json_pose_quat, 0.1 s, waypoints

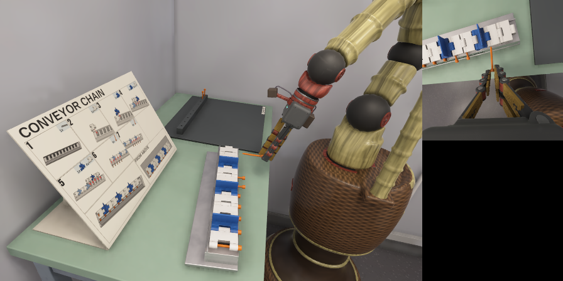R 322 277 94, 32 8 -94, 3 -100 -7, 8. Camera 310 915 485, 24 -83 -51, -95 -32 6
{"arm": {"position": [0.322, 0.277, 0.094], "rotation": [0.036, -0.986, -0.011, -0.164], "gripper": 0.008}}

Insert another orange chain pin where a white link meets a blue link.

{"arm": {"position": [0.312, 0.305, 0.066], "rotation": [0.023, -0.975, -0.112, -0.191], "gripper": 0.000}}
